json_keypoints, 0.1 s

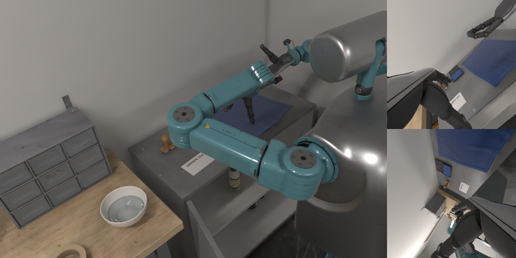R 560 -148 1133, 32 79 52, 7 53 -85, 96, tips 15 -12 123, 21 106 124, 4 106 125. L 463 43 1042, 0 0 -100, -100 0 0, 96, tips 15 12 123, 21 -106 124, 4 -106 125. Camera -230 709 1735, 66 -44 -61, -63 -77 -12
{"right": {"points": [521.0, -243.1, 1071.1, 555.9, -178.7, 1182.4, 563.7, -117.6, 1084.1], "thumb": [15.1, -12.0, 123.1], "index": [21.2, 105.6, 124.2], "middle": [4.0, 106.3, 125.3]}, "left": {"points": [463.4, 42.9, 1162.5, 405.3, 42.7, 1042.5, 521.3, 42.9, 1042.4], "thumb": [15.2, 12.0, 123.1], "index": [21.2, -105.7, 124.2], "middle": [4.1, -106.2, 125.3]}}

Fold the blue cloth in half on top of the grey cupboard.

{"right": {"points": [536.2, -247.8, 1075.5, 625.8, -240.5, 1173.9, 613.3, -144.6, 1109.8], "thumb": [15.0, -12.0, 123.1]}, "left": {"points": [463.2, 42.6, 1163.1, 405.3, 42.4, 1043.1, 521.3, 42.6, 1043.1]}}
